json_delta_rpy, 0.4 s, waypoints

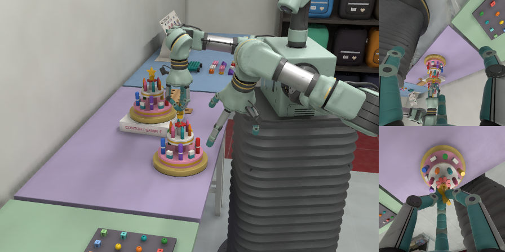R 427 -14 233, 0 0 -100, -99 -15 0, 3, tips 0 -7 145, 13 7 146, -6 3 145. L 324 380 341, 17 -39 -91, 61 76 -22, 142, tips 0 82 147, 71 -41 147, -71 -41 147. Base. Camera 511 1413 831, -8 -90 -43, -100 8 1

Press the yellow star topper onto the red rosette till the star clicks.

{"right": {"position": {"x": -0.5, "y": 1.5, "z": -5.9}, "rotation": {"roll": -2.2, "pitch": 1.1, "yaw": -0.8}, "grip": 0.05, "thumb": {"thumb_x": 0.0, "thumb_y": 14.6, "thumb_z": -9.2}, "index": {"index_x": -22.3, "index_y": -12.9, "index_z": -14.7}, "middle": {"middle_x": 18.9, "middle_y": -10.1, "middle_z": -13.9}}, "left": {"position": {"x": -0.4, "y": -0.2, "z": 0.2}}}
